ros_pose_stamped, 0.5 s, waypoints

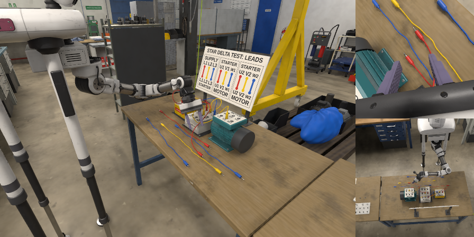R 631 -319 126, -2 -51 -86, -85 47 -25, 50. Base. Camera 96 -963 610, 49 74 -47, 83 -55 -1
pose: {position: {x: 0.6308, y: -0.3188, z: 0.1259}, orientation: {x: 0.466, y: -0.845, z: 0.223, w: 0.137}}
gripper: {position: 0.0503}
base: {forward: 0.0000, left: 0.0000, turn_left: 0.000}

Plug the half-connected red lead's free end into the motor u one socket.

pose: {position: {x: 0.6076, y: -0.3763, z: 0.0870}, orientation: {x: 0.585, y: -0.711, z: 0.263, w: 0.290}}
base: {forward: 0.0004, left: 0.0000, turn_left: 0.000}
